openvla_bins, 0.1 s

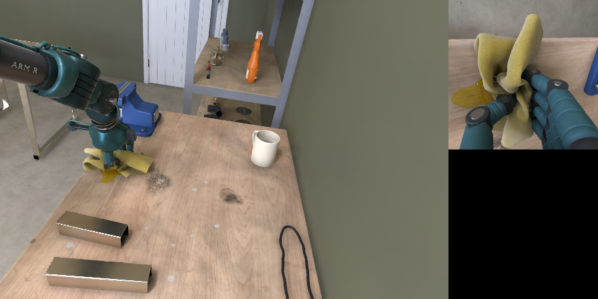R -310 21 843, -11 58 81, 9 -80 59, 0, tips 0 -13 143, 35 -4 144, 12 3 148, -12 2 147, -35 -4 144. Camera 552, 13 -82 -56

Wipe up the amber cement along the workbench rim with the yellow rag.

128 130 126 128 128 128 0 128 128 128 128 128 128 128 128 128 128 128 128 128 128 128
